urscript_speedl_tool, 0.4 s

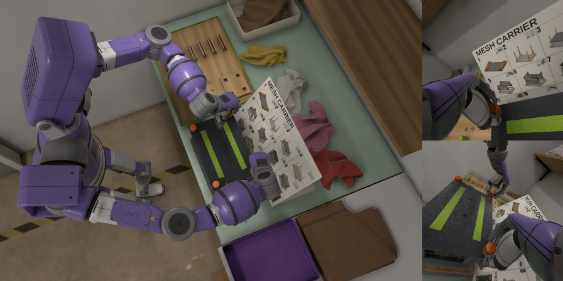R 97 1225 344, 0 100 1, -4 -1 100, 26, tips 15 26 124, 24 67 125, 7 67 125, -10 40 66. L 10 1223 567, 0 100 -1, -74 0 -67, 25, tips 15 -26 124, 23 -66 125, 6 -67 125, -10 -40 64. Base. Camera 1414, -5 94 35, 100 5 0

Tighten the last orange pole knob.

speedl(in_tool([0.001, 0.001, 0.000, 0.00, 0.00, -0.12]), a=5) # right
rq_move(238) # right
set_thumb([0.000, -0.001, 0.001]) # right
set_index([-0.002, -0.001, 0.001]) # right
set_middle([0.000, -0.011, 0.000]) # right
set_ring([0.000, 0.000, 0.000]) # right
speedl(in_tool([-0.001, 0.000, 0.000, 0.01, 0.00, -0.11]), a=5) # left
rq_move(239) # left
set_thumb([0.000, -0.002, -0.001]) # left
set_index([0.000, 0.010, 0.000]) # left
set_middle([0.001, 0.000, 0.000]) # left
set_ring([0.000, 0.000, 0.000]) # left
set_base([0.000, 0.000, 0.000])
